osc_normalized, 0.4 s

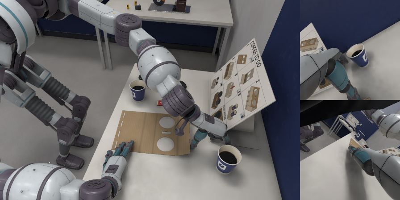R 617 -479 760, 14 22 -97, -3 98 22, 35, tips 72 128 92, 38 177 119, 6 189 126. L 932 -326 838, 14 1 -99, -98 -11 -14, 83, tips 22 12 152, 22 -127 153, 8 -55 92. Camera 791 -826 1521, -14 71 -69, 98 20 0

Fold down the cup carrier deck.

[0.000, 0.000, 0.000, 0.000, 0.000, 0.000, 0.66, 0.000, 0.000, 0.000, 0.000, 0.000, 0.000, 0.000, 0.000, 0.000, -0.163, 0.000, 0.247, -0.010, 0.103, -0.034, -0.43, 0.002, 0.006, -0.004, 0.000, 0.000, 0.000, 0.000, 0.000, 0.000]
